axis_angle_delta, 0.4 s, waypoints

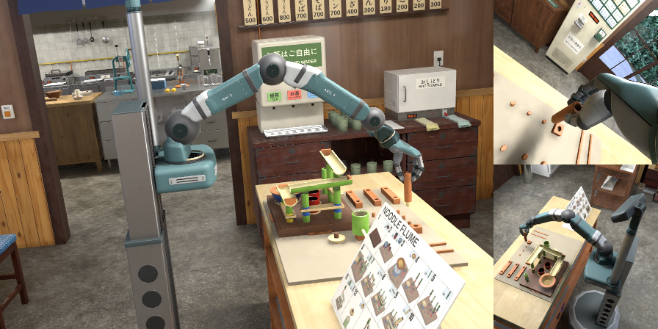R 777 -86 185, 0 0 -100, 99 -14 0, 16, tips 15 29 124, 24 60 126, 6 61 125. Base. Camera 108 -1681 736, 8 96 -27, 99 -11 -8

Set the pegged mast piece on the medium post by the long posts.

position: -2.1 9.5 2.0; rotation: -0.02 0.00 1.00 7.6; gripper: 0.1; thumb: 0.1 1.0 -0.2; index: -0.1 -0.6 -0.2; middle: 0.0 -0.4 -0.1
base: 0.0 0.0 0.0
